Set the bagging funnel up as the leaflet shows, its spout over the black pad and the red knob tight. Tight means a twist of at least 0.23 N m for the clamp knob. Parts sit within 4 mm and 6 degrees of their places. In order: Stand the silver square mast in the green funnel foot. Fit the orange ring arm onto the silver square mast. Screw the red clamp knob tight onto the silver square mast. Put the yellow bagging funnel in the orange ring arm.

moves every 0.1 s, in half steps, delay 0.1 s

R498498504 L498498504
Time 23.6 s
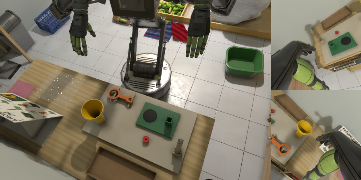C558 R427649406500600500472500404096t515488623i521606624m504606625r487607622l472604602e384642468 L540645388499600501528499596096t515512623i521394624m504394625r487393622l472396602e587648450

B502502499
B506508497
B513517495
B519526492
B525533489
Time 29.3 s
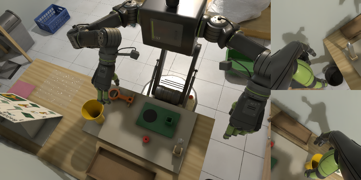C558 R455662347499600500456500410066t515505624i524585625m506588625r490540566l479539560e414644416 L552653301494600504544499590045t515496625i515416626m506456575r490460566l479461560e618651353

R493586552t500512500i500489500m500488500 L421548493505498513500t500490500i500504500
R493586552t500510500i500495500m501489500 L421548493505498513500t500491500i500504500
R490586553t500503500i500497500m501495500 L421548493505500513500t500502500
R490586553t500502500m500496500 L425546495505500513500t500493499i501513498m500500498r500500499l500500499
R492586554i500498500m500499500 L431540496505500513500t500497500i500502500m500500499r500499500l501500500
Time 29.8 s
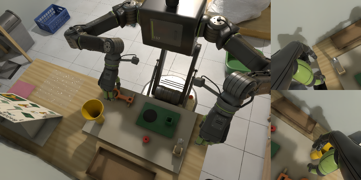C558 R454684359500600500456500410042t515518624i524575625m507575625r490540566l479539560e407654426 L533665299483598509543499590033t515488625i515424626m506456574r490460566l479461560e611656349

R493586552t500508499i499495499m500495499r500500498l500500499 L446530496504500511500m500500501
R491586551t500501500i500499500m500499500r500500499l501500500 L463520498t500498500i499495501m500500501r500500501
R491584551500498500500t500501500i500501500l500500501 L482510500
R493576548m500502500r500500501l500500501 L495502502499500502500
R495560538m500501500
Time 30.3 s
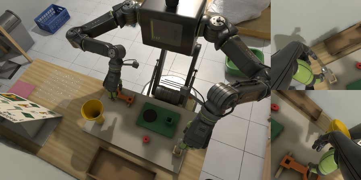C558 R451709374500600500457500410038t515520624i524573625m506573625r490540566l479539560e401668441 L522672298477597511543500590026t515482624i515425626m506456574r490460566l479461560e605661346

R499540526
R498520513
R500504504
hold
hold
hold
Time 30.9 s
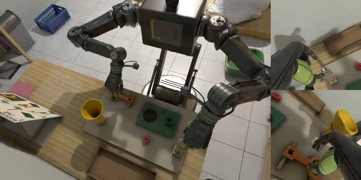C558 R451714377500600500457500410038t515520624i524574625m506574625r490540566l479539560e400670445 L522672298477597511543500590026t515482624i515425626m506456574r490460566l479461560e605661346

hold
L500496504
R499496502 L502494505
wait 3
R500516504 L497520505
R501534507 L495544506
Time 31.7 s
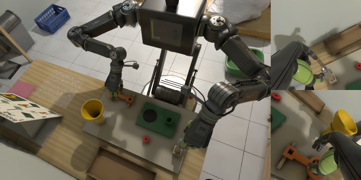C558 R451714377500600500457500410038t515520624i524574625m506574625r490540566l479539560e400670445 L522671298477597511543500590026t515482624i515425626m506456574r490460566l479461560e605661346

R502546505 L495558506
R501548503498500499500 L497558505500498500500
R501542503 L497552505
R498530504 L498540504
R499516502 L501520503e507502503
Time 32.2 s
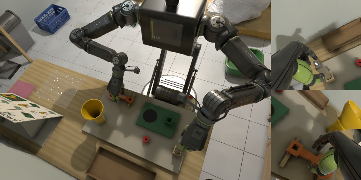C558 R451725378500600500457500410038t515520624i524574625m506574625r490540566l479539560e401676447 L521685299477597511542500591026t515482624i515425626m506456574r490460566l479461560e608667348

L501506503
R501498503
R501498503
Rt500505500i500495500m500495500 Lt500495500i500506500
hold
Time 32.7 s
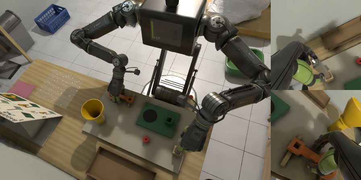C558 R451728378500600500457500410038t515520624i524574625m506574625r490540566l479539560e401677447 L521688299477597511542500591026t515482624i515425626m506456574r490460566l479461560e609667348

Rm500495500 Lt500495500i500506500
Rt500504500i500495500m500495500 Lt500496500i500507500
Rt500504500i500495500m500495500 Lt499496500i500507500
Rt500504500i500495500m500495500 Lt499496500i500507500
Rt500499500i500495500m500495500 Lt500495500i501507500
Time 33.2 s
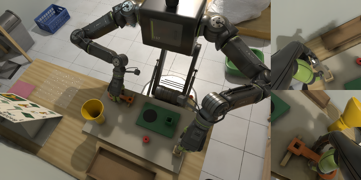C558 R451728378500600500457500410024t515526624i524566625m506566625r490540566l479539560e401677447 L521688299477597511542500591015t515475625i515435626m506456574r490460566l479461560e609667348

Ri500495500m500495500 Lt500495500i501507500
Ri500495500m500495500 Lt500495500
Ri500495500m500495500 Lt500496499i500506498
Rt500504499i500499499m500499499l500500499 Lt501490497i502511496m500500498r500500498l500500498
Rt501511498i499498499m500498498r500500498l500500498 Lt502485495i503516493m500500497r500500497l500500497
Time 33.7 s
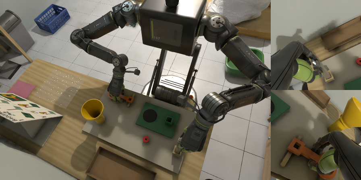C558 R451728378500600500457500410019t515525624i524559626m506559626r490540566l479539560e401677447 L521688299477597511542500591008t515472625i516440627m506456574r490460566l479461560e609667348

Rt501517496i499496498m499496497r500500497l501500497 Lt502483495i503516494
Ri499494498m499494497 Lt501482495i502517494m500500497r500500497l501500497
Rt501514496i499491497m499492497r500500497l501501497 Lt502483495m500500497r500500497
Rt501514496r500500497 Lm500500497l501499498
Rl500500498 Lm500500497r500500497l500500498
